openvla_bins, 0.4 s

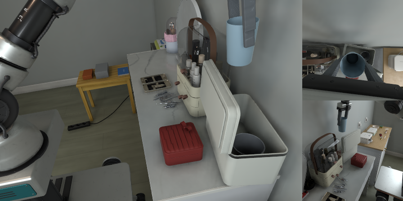R 243 -172 540, 31 76 57, 5 58 -81, 75. Camera 589, -10 -81 -58

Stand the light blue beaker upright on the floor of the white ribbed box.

142 148 143 128 129 129 129
